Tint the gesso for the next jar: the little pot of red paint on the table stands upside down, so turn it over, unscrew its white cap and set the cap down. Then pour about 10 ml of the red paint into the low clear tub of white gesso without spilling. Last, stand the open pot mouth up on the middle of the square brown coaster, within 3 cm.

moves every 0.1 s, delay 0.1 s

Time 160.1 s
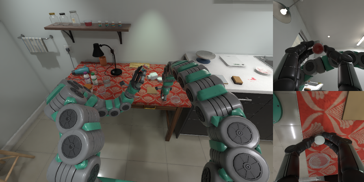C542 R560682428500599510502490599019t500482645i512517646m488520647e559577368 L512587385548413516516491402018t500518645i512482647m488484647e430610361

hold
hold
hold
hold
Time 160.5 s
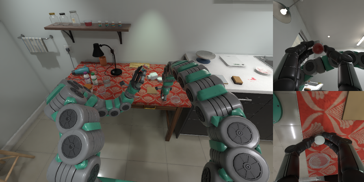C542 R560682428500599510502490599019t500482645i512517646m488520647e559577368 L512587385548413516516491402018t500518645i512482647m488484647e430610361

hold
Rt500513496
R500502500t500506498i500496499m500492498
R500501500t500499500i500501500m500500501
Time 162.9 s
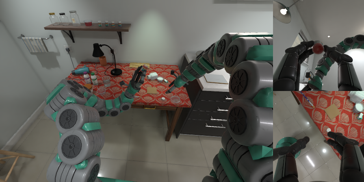C542 R559633402464587535563495578048t500467645i512532646m488532646e574535332 L511587385548413515516491402018t500519645i512482647m488484647e430610361

R487462475502515514500
R484461475502515513500e498479455
R483460476502515513500e494480453
R482461475502515513500
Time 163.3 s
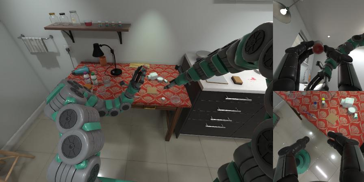C542 R553617393458577547578505562048t500467645i512532646m488532646e576526312 L511587385548413515516491402018t500519645i512482647m488484647e430610361

R481459474502514513500
R481461474502514514500
R482460475502515514500
R481461475502515513500
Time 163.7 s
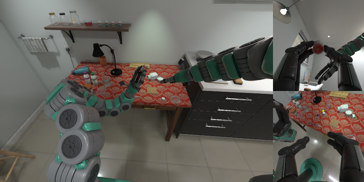C542 R545600382455566560588519544048t500467645i512532646m488532646e574519291 L512587385548413515516491402018t500519645i512482647m488484647e430610361

R479462477502514513500
R477464480503514513500
R471471487502514512500
R465479495502514512500
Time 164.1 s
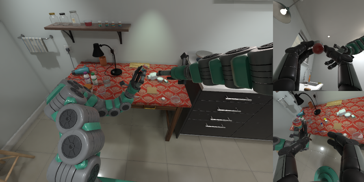C542 R535585373458555572590534526048t500467645i512532646m488532646e568515270 L512587385548413515516491402018t500519645i512482647m488484647e430610361

R463485502502512511500
R464492505502510509500
R471496506502508506500
R478499504501506504500
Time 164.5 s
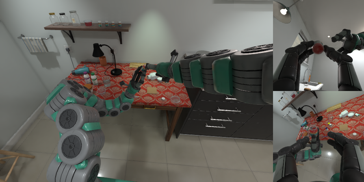C542 R520579375463547580587548512048t500467645i512532646m488532646e566516267 L512587385548413516516491402018t500519645i512482647m488484647e430610361

R488500502501504502500
hold
hold
hold
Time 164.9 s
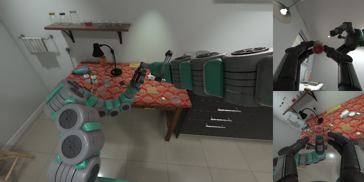C542 R517578375465546582586550509048t500467645i512532646m488532646e568517269 L511587385548413516516491402018t500519645i512482647m488484647e430610361

hold
hold
hold
hold
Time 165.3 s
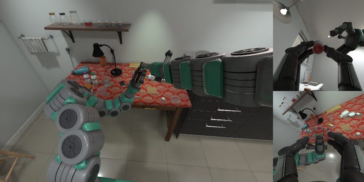C542 R517578375465546582586549509048t500467645i512532646m488532646e569518269 L512587385548413516516491402018t500519645i512482647m488484647e430610361

hold
hold
hold
hold
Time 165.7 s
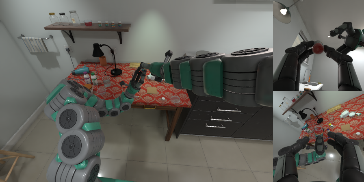C542 R517578375465546582587549509048t500467645i512532646m488532646e569518269 L512587385548413516516491402018t500519645i512482647m488484647e430610361

hold
hold
hold
hold
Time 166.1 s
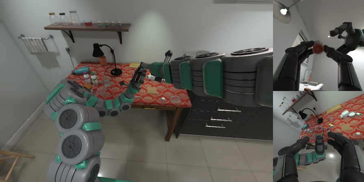C542 R517578375465546582587549509048t500467645i512532646m488532646e569518269 L512587385548413516516491402018t500519645i512482647m488484647e430610361

hold
hold
hold
hold
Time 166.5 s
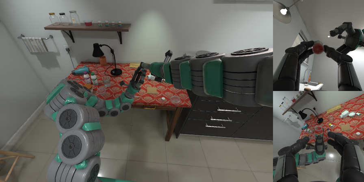C542 R517578375465546582587549509048t500467645i512532646m488532646e569518269 L512587385548413516516491402018t500519645i512482647m488484647e430610361

hold
hold
hold
R498503506t500501500i500499500m500499500
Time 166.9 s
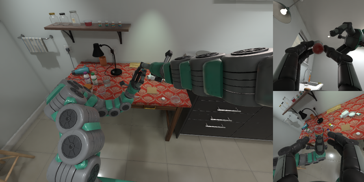C542 R517578375465546582587549509048t500467645i512532646m488532646e569518269 L512587385548413516516491402018t500519645i512482647m488484647e430610361

R495506512
R494509515t500506499i500495499m500495499
R494508516500500500500t500500501i500499500m500499500
R493508515t500506499i500495499m500495499
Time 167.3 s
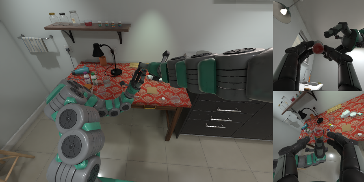C542 R515581380465546582586549509043t500469645i512529646m488530646e571520276 L512587385548413516516491402018t500519645i512482647m488484647e430610361

R494507513t500499501i500501501m500501501
R497504508
hold
hold
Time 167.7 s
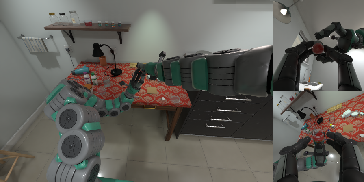C542 R513584385465546581586549509043t500470645i512529647m488530647e573523284 L512587385548413516516491402018t500519645i512482647m488484647e430610361

hold
hold
hold
hold
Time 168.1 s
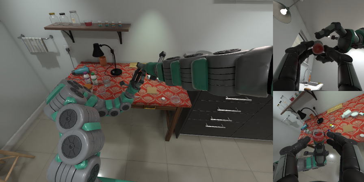C542 R513584385465546582587549509044t500469646i512530647m488530647e573523284 L512587385548413516516491402018t500519645i512482647m488484647e430610361

hold
Rt500501500i500499500m500498500
Rt500505500i500495500m500494500
hold
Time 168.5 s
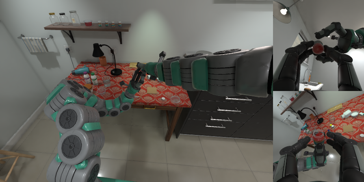C542 R513584385465546582586549509043t500470646i512529647m488529647e573523284 L512587385548413516516491402018t500519645i512482647m488484647e430610361

Rt500505500i500495500m500494500
Rt500505500i500495500m500494500
Rt500505500i500495500m500494500
Rt500505500i500495500m500494500
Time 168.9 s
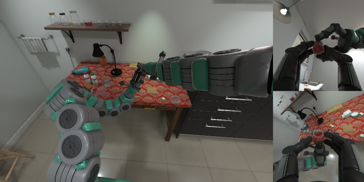C542 R513584385465546582586549509030t500476646i512523647m488522647e573523284 L512587385548413516516491402018t500519645i512482647m488484647e430610361

Rt500505500i500495500m500499500
Rt500501500i500495500
Ri500498500m500500499
Rt500506498i500496499m500493498 L500500500
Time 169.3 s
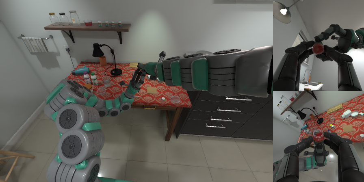C542 R513584385465546582587549509025t500478646i512519647m488521647e573523284 L511587385548413516516491402018t500518645i512482647m488484646e430610361

Rt500513495i500491496m500488496
Rt500519493i500486495m500484495
Rt500518493
Ri500487495
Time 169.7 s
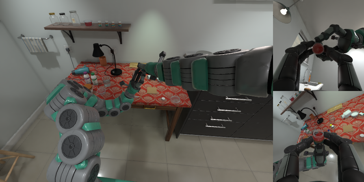C542 R513584385465546582587549509022t500480645i512519647m488519647e573523284 L511587385548413516516491402018t500519645i512482647m488484646e430610361

hold
hold
hold
hold
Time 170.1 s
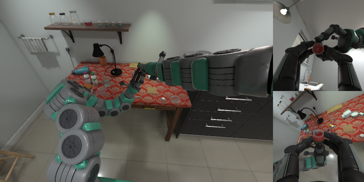C542 R513584385465546582587549509022t500480645i512519647m488519647e573523284 L511587385548413516516491402018t500519645i512482647m488484646e430610361

hold
hold
hold
hold
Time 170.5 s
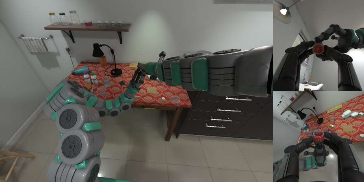C542 R513584385465546582587549509022t500480645i512519647m488519647e573523284 L511587385548413516516491402018t500519645i512482647m488484646e430610361

hold
hold
hold
hold
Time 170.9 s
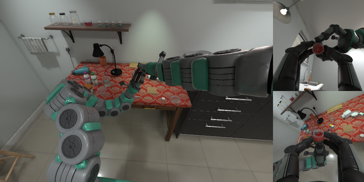C542 R513584385465546582587549509022t500480645i512519647m488519647e573523284 L511587385548413516516491402018t500519645i512482647m488484646e430610361

hold
hold
hold
hold
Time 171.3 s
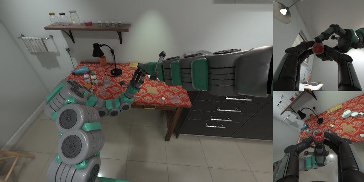C542 R513584385465546582587549509022t500480645i512519647m488519647e573523284 L511587385548413516516491402018t500519645i512482647m488484646e430610361

hold
hold
hold
hold
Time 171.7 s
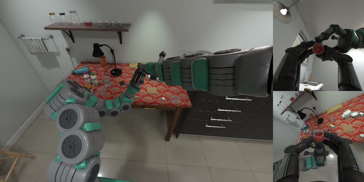C542 R513584385465546582587549509022t500480645i512519647m488519647e573523284 L511587385548413516516491402018t500519645i512482647m488484646e430610361

hold
Lt500488495i500511496m500509496
Lt500499499i500501499m500498499
Lt500512501i500488500m500486501
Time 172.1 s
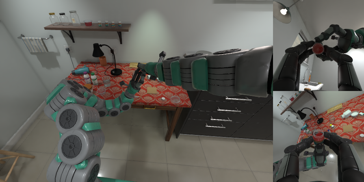C542 R513584385465546582587549509022t500480645i512519647m488519647e573523284 L511587385548413516516491402018t500519645i512482647m488484646e430610361

Lt500518501i500483500m500481501
Lt500518500i500482499m500482500
Lt500510500i500490500m500490500
Lt500503500i500496500
